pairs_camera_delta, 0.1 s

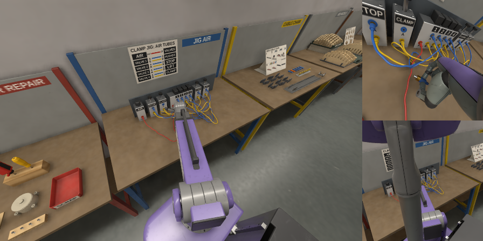R -39 -8 1034, -19 73 65, 21 -62 76, 0, tips 17 37 104, 20 58 104, 7 33 70, -8 29 64, -17 31 57. Base. Camera 838, 0 -68 -73

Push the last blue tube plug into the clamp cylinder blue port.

position x=-18 y=-19 z=+4 rotation rx=-1.3 ry=+9.1 rz=+12.0 grip=+1 thumb thumb_x=+2 thumb_y=+15 thumb_z=-9 index index_x=+2 index_y=-15 index_z=-10 middle middle_x=+0 middle_y=+0 middle_z=+1 ring ring_x=+0 ring_y=+0 ring_z=-1 little little_x=+1 little_y=+0 little_z=+1
